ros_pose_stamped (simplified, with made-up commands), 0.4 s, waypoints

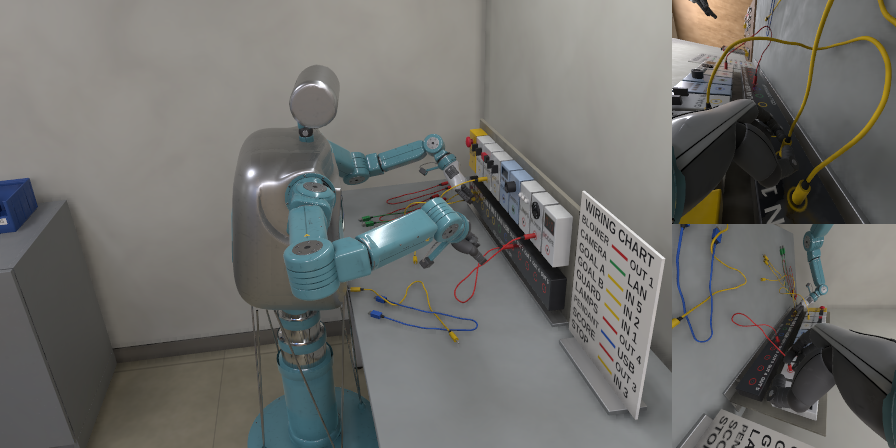R 442 -335 229, 67 1 -74, -1 100 0, 12, tips 18 28 106, 17 66 107, 7 43 74. L 597 294 71, 57 -2 -82, 2 100 -1, 2, tips 19 -35 107, 19 -58 108, 6 -45 62. Base. Camera 82 -1511 921, 3 90 -44, 99 -8 -9
right_pose: {position: {x: 0.4415, y: -0.3345, z: 0.2285}, orientation: {x: -0.005, y: 0.934, z: 0.003, w: 0.357}}
right_gripper: {position: 0.0117}
right_thumb: {thumb_x: 0.0175, thumb_y: 0.0280, thumb_z: 0.1064}
right_index: {index_x: 0.0174, index_y: 0.0660, index_z: 0.1072}
right_middle: {middle_x: 0.0065, middle_y: 0.0434, middle_z: 0.0740}
left_pose: {position: {x: 0.5970, y: 0.2939, z: 0.0709}, orientation: {x: 0.010, y: 0.954, z: -0.007, w: 0.300}}
left_gripper: {position: 0.0019}
left_thumb: {thumb_x: 0.0191, thumb_y: -0.0346, thumb_z: 0.1065}
left_index: {index_x: 0.0193, index_y: -0.0578, index_z: 0.1079}
left_middle: {middle_x: 0.0062, middle_y: -0.0453, middle_z: 0.0621}
base: {forward: 0.0000, left: 0.0000, turn_left: 0.000}

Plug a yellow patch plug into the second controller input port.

right_pose: {position: {x: 0.4421, y: -0.3346, z: 0.2283}, orientation: {x: -0.005, y: 0.934, z: 0.003, w: 0.357}}
right_gripper: {position: 0.0115}
right_thumb: {thumb_x: 0.0174, thumb_y: 0.0280, thumb_z: 0.1064}
right_index: {index_x: 0.0174, index_y: 0.0659, index_z: 0.1071}
right_middle: {middle_x: 0.0057, middle_y: 0.0440, middle_z: 0.0741}
left_pose: {position: {x: 0.6072, y: 0.2936, z: 0.0708}, orientation: {x: 0.009, y: 0.954, z: -0.007, w: 0.300}}
left_gripper: {position: 0.0000}
left_thumb: {thumb_x: 0.0198, thumb_y: -0.0515, thumb_z: 0.0966}
left_index: {index_x: 0.0213, index_y: -0.0428, index_z: 0.0988}
left_middle: {middle_x: 0.0063, middle_y: -0.0445, middle_z: 0.0626}
